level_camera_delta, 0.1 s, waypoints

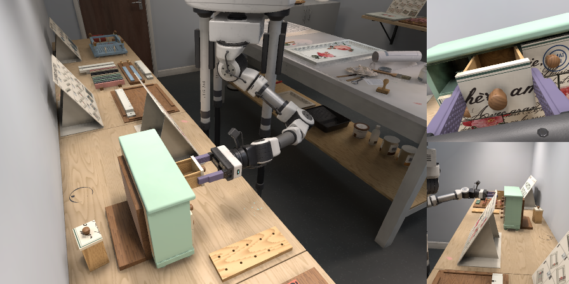R -50 526 645, -90 0 -44, -44 0 90, 74. Base. Camera 718, 0 55 83, 100 0 0

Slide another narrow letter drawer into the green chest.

R479500490500500500490 B500500499
